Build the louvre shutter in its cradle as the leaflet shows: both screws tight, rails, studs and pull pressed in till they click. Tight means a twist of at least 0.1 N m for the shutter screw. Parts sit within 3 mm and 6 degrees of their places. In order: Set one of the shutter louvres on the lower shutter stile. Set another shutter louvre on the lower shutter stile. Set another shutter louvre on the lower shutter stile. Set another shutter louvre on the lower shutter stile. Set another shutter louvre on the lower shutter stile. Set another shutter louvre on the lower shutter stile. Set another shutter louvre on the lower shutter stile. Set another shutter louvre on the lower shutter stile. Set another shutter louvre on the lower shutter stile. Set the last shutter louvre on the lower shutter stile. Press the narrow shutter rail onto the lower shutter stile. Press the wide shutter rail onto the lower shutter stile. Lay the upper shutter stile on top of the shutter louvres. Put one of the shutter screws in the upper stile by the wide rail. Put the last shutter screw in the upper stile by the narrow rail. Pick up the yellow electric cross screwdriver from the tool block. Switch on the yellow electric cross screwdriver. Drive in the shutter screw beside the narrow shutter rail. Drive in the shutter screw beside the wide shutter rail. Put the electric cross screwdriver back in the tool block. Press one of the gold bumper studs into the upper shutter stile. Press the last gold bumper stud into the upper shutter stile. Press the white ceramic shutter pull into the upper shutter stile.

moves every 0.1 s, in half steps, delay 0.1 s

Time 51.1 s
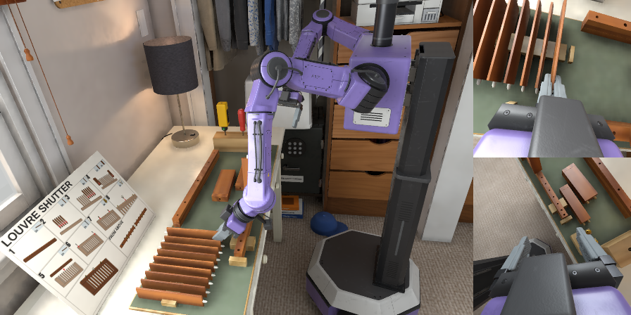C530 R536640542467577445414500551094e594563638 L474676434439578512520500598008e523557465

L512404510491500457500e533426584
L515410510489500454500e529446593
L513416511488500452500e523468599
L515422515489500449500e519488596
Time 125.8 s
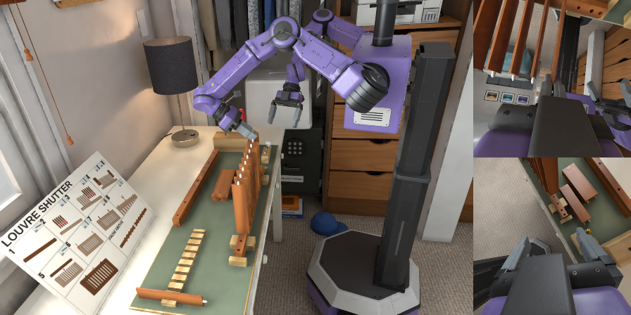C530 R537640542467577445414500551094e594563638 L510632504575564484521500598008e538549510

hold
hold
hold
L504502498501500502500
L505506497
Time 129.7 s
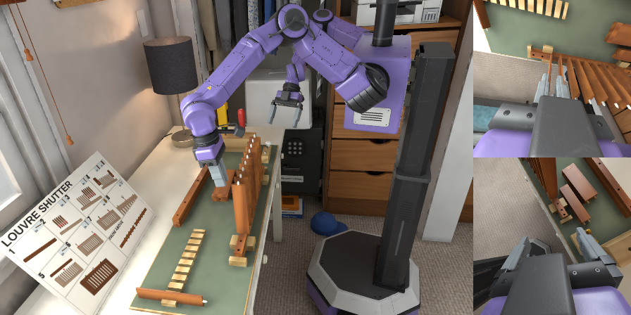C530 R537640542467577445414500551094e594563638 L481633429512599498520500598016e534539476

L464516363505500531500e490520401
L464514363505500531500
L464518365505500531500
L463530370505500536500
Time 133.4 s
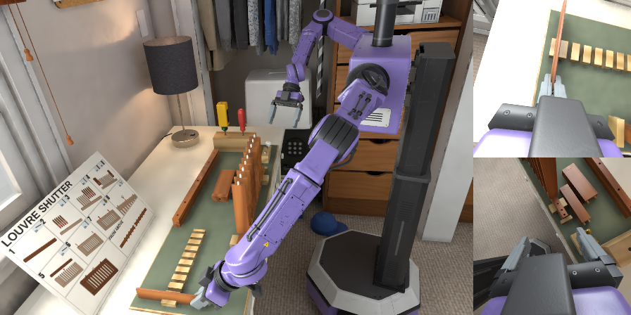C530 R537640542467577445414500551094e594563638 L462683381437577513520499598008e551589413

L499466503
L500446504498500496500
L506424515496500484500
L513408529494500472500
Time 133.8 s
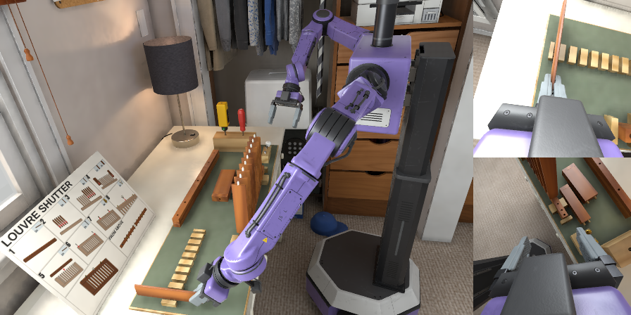C530 R537640542467577445414500551094e594563638 L462677381438577513520500598008e548580415

L520400542490500460500
L523402551489500454500
L524410558489500449500
L525416564491500448500
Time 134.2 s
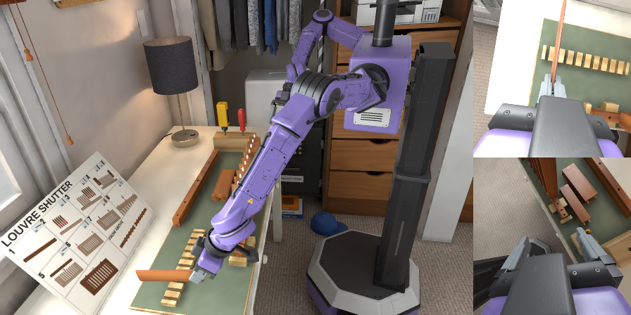C530 R537640542467577445414500551094e594563638 L466659389458591508520501598007e539560429

L525424568490500447500
L524428575490500447500
L525432582490502447500
L526434588491502448500
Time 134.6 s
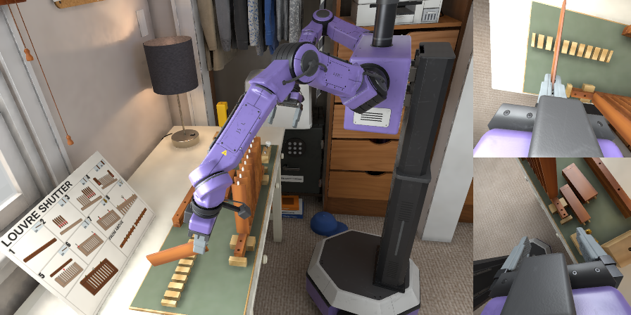C530 R537640542467577445414500551094e594563638 L469648398482598503519501598007e532551447

L529438598491502448500e474484600
L531442606491500448500
L534448620491500448500
L535454629492500450500
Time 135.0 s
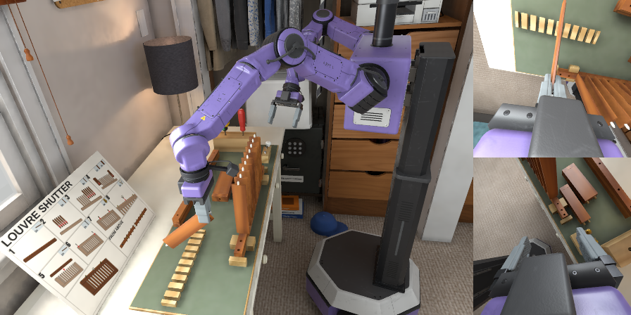C530 R537640542467577445414500551094e594563638 L474636416514599497520501598007e528548464

L536460637491500453500
L537464639492500455500
L538472640492500459500e500502581
L537480641494500463500e503504578
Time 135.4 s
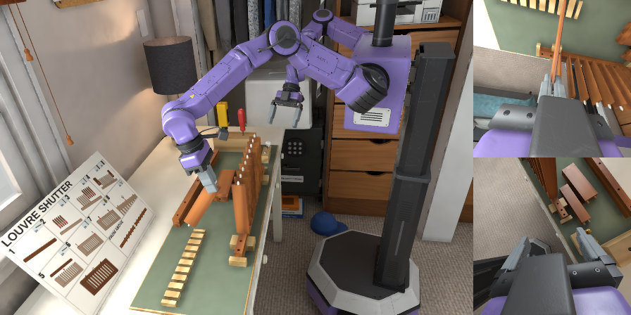C530 R537640542467577445414500551094e594563638 L479630436535593492520501598007e528546478

L537490641495500469500e506504576
L537498641496500471500e510504570
L538502643498500474500e510506565
L538502643496502475500
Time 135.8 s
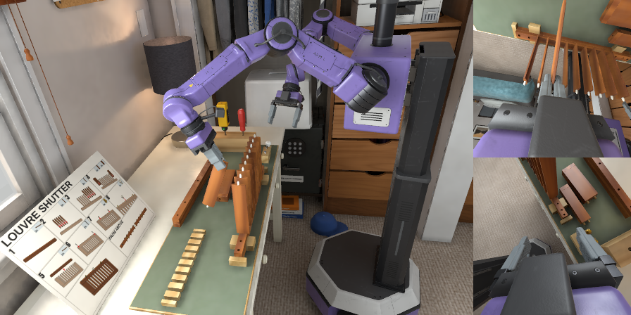C530 R537640542467577445414500551094e594563638 L484628459550586489520501598008e530546490

L538504643496500475500
L538504643496500475500
L538504643496500475500
L535502642496500475500
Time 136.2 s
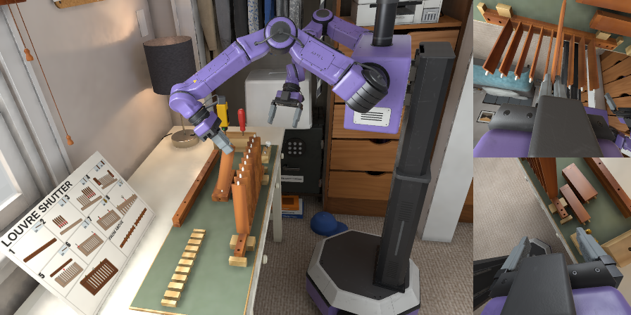C530 R537640542467577445414500551094e594563638 L490628482561578487520501598008e532548499

L535502642496500475500e498534539
L537504639497500477500
L545506623498500479500
L554510598498500483500
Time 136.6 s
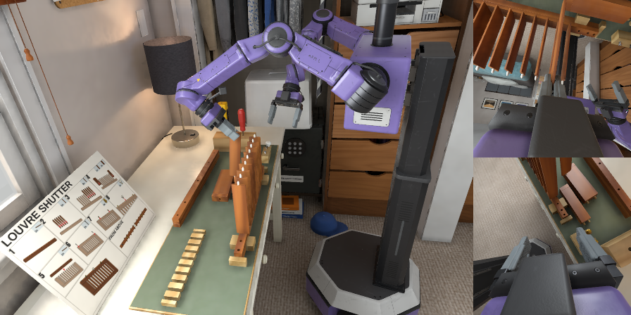C530 R537640542467577445414500551094e594563638 L496628507571569485520501598008e532553505

L565514558500500487500
L572518525
L572520500
L563518491e529466507
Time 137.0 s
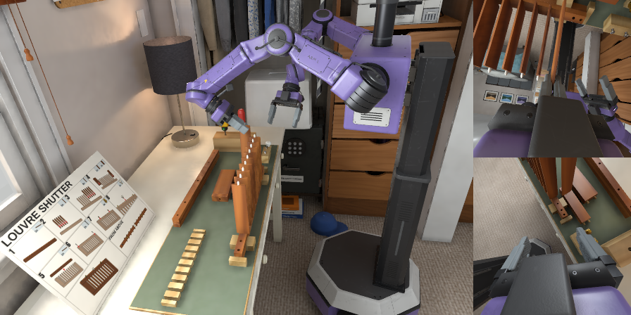C530 R537640542467577445414500551094e594563638 L506630514575565484520500598008e536550509

L543512491e517476498
hold
hold
hold
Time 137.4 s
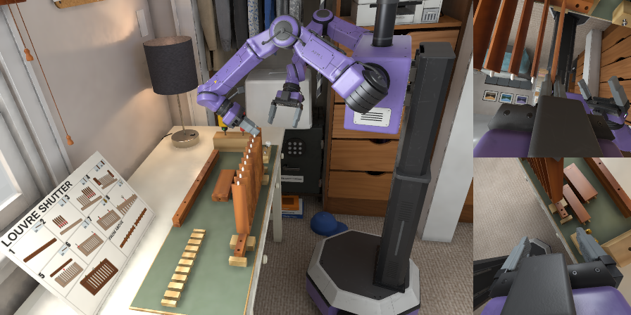C530 R537640542467577445414500551094e594563638 L512632513575564485520500598008e538547509

hold
hold
hold
L500504500
L497508499
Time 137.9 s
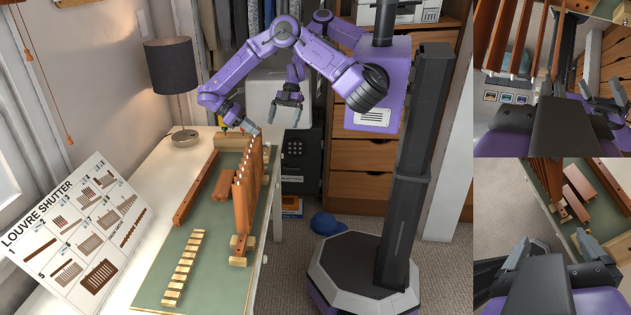C530 R537640542467577445414500551094e594563638 L512632513575564484520500598008e538547509

L497512499
L498512501
L500514500
L500512500
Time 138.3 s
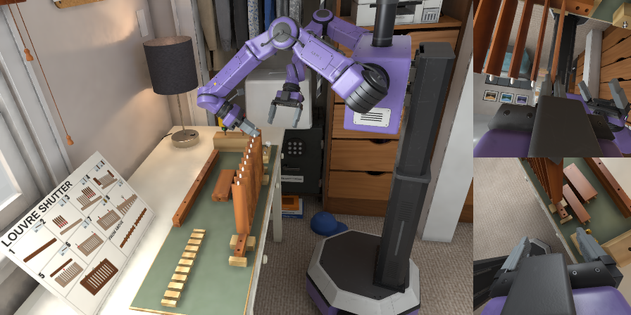C530 R537640542467577445414500551094e594563638 L512634513575564484520500598008e537549509

L500510500
L500504500
hold
hold
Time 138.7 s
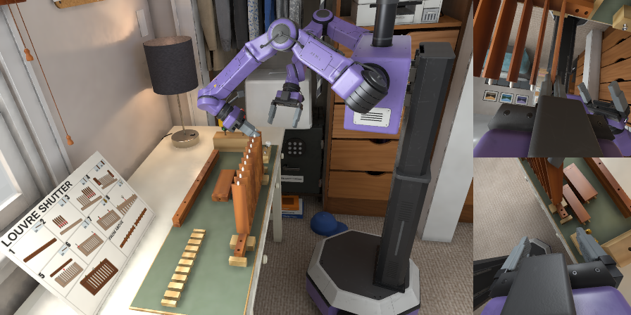C530 R537640542467577445414500551094e594563638 L512635513575564484520500598008e537549509

L503504501
L503508501500500500514
L503508501500500500509
L501502502
L490484503
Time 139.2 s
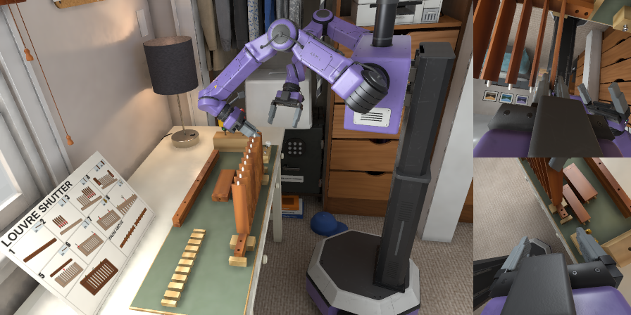C530 R537640542467577445414500551094e594563638 L512636513575564484520500598017e537550510

L480466504
L473452505
L473452505
L481466503
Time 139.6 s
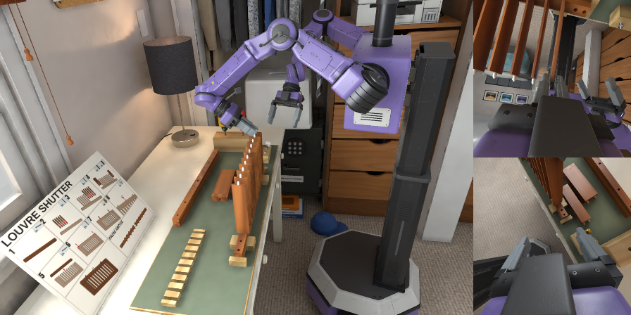C530 R537640542467577445414500551094e594563638 L509630514575564484520500598017e536548507

hold
L498494501
hold
hold
hold
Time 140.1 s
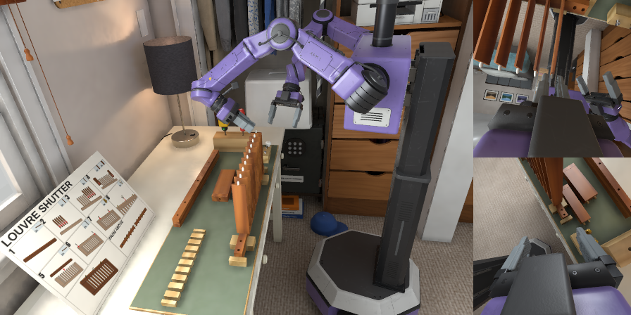C530 R537640542467577445414500551094e594563638 L508628514575564484520500598017e536548506

R500496500 L500496500
R500484500e500484500 L500484500e501484506
R500464500e500466500 L500466500e501466506
R500446500e500448500 L502446499e502448504
R502434499e503440501 L502434499e504440498
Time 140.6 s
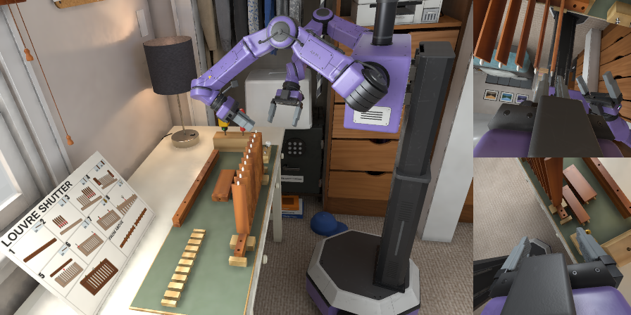C530 R537637542467577445414500551094e594559638 L507624514575564484520500598017e536544507

R502436499e503440501 L502436499e504440498
R502440499e503442501 L500440500e502444499
R500446500e500446500 L500448500e500448500
R498454501e497452499 L500454500e498452501
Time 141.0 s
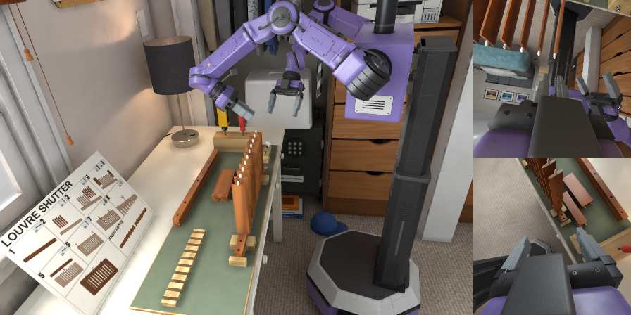C530 R537626542467577445414500551094e595549638 L508614514575564484520500598017e536534507

R500468500e496462500 L500468500e497462504
hold
hold
hold
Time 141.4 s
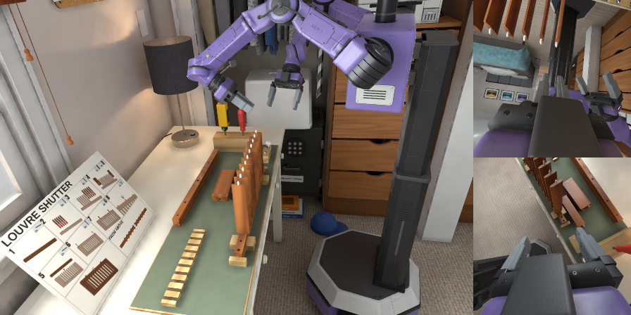C530 R537621542467577445414500551094e594544638 L508609514575564484520500598017e536529507

hold
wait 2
R500500500
L500502504503498501500
L499506512507496501500
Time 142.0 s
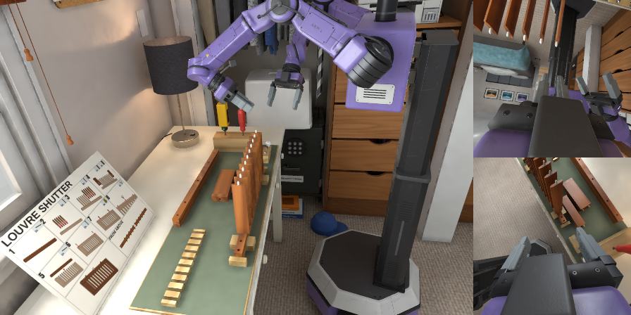C530 R537621542467577445414500551094e594544638 L508609514575564485520500598017e536529507

L500510525514490501500
L499516541522484504500
L497520558531478506500
L492520574539472509500
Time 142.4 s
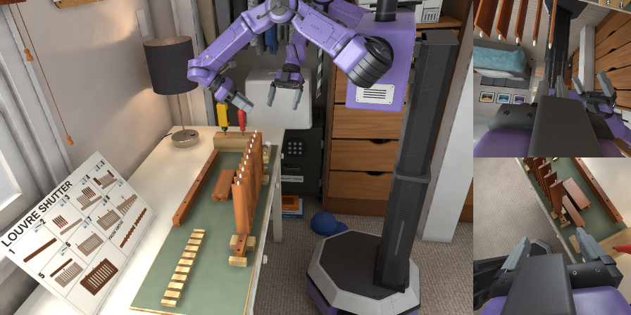C530 R537621542467577445414500551094e594544638 L507611520575567497513489599017e535529505

L484518590547466511500
L474514604553458515500e489490463
L460506612558452519500e485488456
L445496618561444522500e485488451
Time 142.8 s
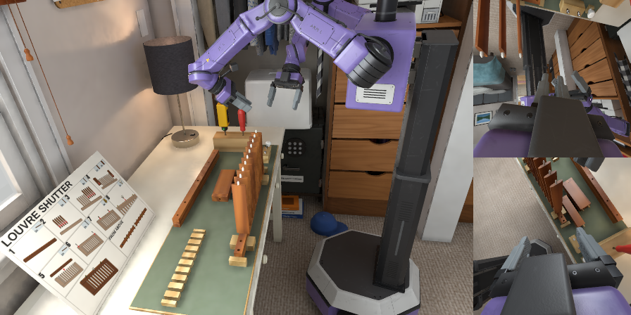C530 R537621542467577445414500551094e594544638 L505614534568568527497466594017e533528500

L426484616561438524500e487490450
L407474611557430526500e488490448
L388466596552424529500e488492443
L373462577545418528500e489492440
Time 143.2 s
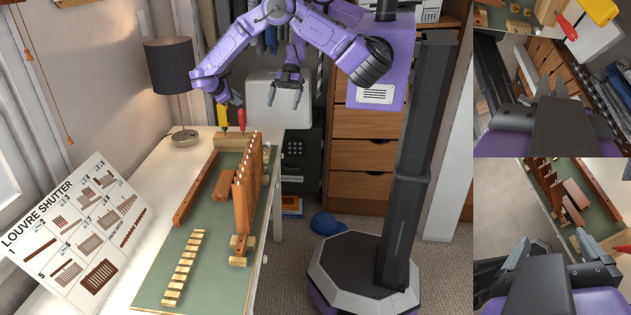C530 R537621542467577445414500551094e594544638 L490611555538558572472433568017e531527492

L364460552536414526500e491492437
L361464524527412522500e492494434
L364472495517410516500e494496433
L375486469506410508500e495498430
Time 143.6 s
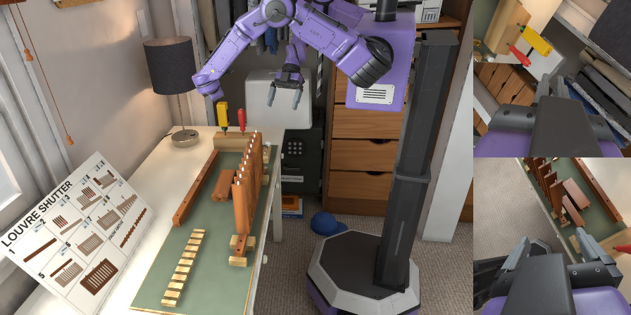C530 R537621542467577445414500551094e594544638 L471606562497546589457419541017e529526482

L395500447496414497500e497498431
L419516432486420487500e497500431
L450530423481430476500e500504432
L480542420476438467500e501506434
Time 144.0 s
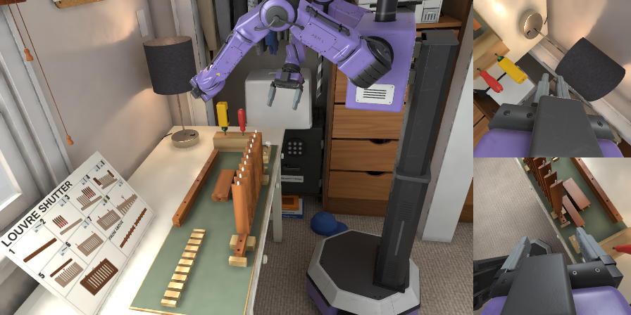C530 R537621542467577445414500551094e594544638 L452607552454550573440422516017e529526471

L511548422474450459500
L540550431472462451500e505508441
L566546440474472446500
L587538454477482444500
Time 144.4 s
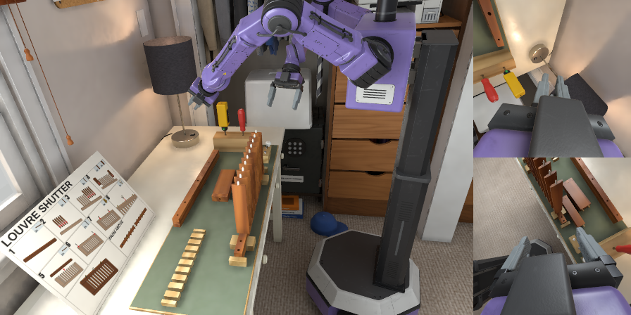C530 R537621542467577445414500551094e594544638 L455614541452569554422438509017e530528461

L601528464482492444500
L608518472484498445500e507512453
L609510479488504448500e506512460
L603500486490508451500
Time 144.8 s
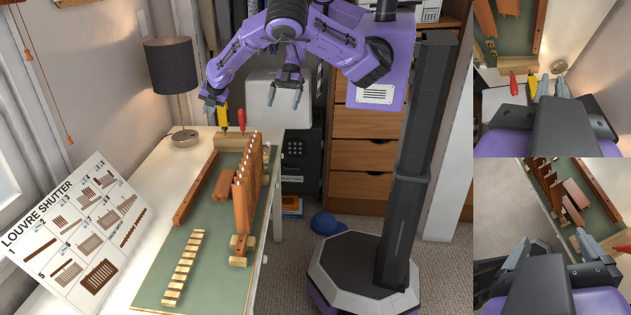C530 R537621542467577445414500551094e594544638 L471619535473586544406466509017e531530452

L596492492494510455500
L583486494495510462500
L571486496499510469500
L554488496499510476500
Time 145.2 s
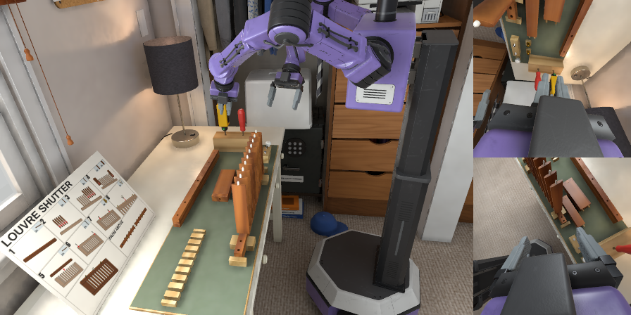C530 R537621542467577445414500551094e594544638 L487618533497591542401491514017e532531448

L538490498500506484500
L521494498500504491500
L509498500500502496500
hold
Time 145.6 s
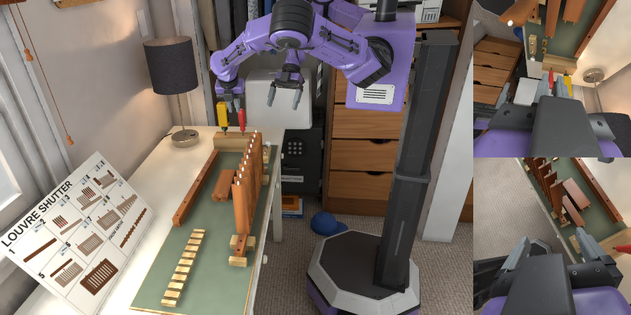C530 R537621542467577445414500551094e594544638 L493616533507591542402499518017e532532446

L500500500
hold
hold
R498506526500502500500 L500524500
R495512555500504500500 L501552502499500498540
